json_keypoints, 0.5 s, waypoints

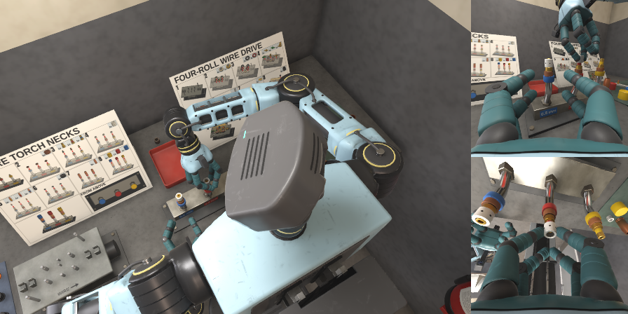R 340 33 175, -43 -10 -90, 22 -98 1, 13, tips 19 -13 131, 19 16 131, -19 6 130, -19 -6 130. L 290 151 120, 90 -38 22, -39 -92 0, 42, tips 19 29 131, 19 -30 132, -19 -29 131, -19 29 131. Base. Camera -88 165 1079, 45 -23 -86, -49 -87 -2
{"right": {"points": [392.3, 44.9, 282.6, 336.9, 48.6, 175.0, 344.0, 16.7, 175.3], "thumb": [18.5, -13.1, 130.7], "index": [18.6, 15.8, 130.7], "middle": [-18.6, 5.7, 129.8], "ring": [-18.6, -5.6, 129.9]}, "left": {"points": [182.0, 197.1, 93.4, 277.8, 122.8, 119.6, 302.0, 180.1, 119.6], "thumb": [18.6, 28.8, 131.1], "index": [18.6, -29.6, 131.5], "middle": [-18.6, -28.6, 131.4], "ring": [-18.6, 28.9, 131.1]}, "base": [0.0, 0.0, 0.000]}

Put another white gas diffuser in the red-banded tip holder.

{"right": {"points": [392.6, 45.6, 275.4, 338.6, 43.1, 167.8, 342.9, 23.6, 167.9], "thumb": [18.5, -4.7, 127.6], "index": [18.6, 0.2, 124.8], "middle": [-18.6, -5.2, 124.0], "ring": [-18.6, 5.7, 124.0]}, "left": {"points": [182.2, 196.8, 93.4, 278.0, 122.7, 119.6, 302.1, 179.7, 119.6], "index": [18.6, -29.2, 131.5], "middle": [-18.6, -28.4, 131.1], "ring": [-18.6, 29.2, 131.1]}, "base": [-0.1, 0.0, 0.000]}
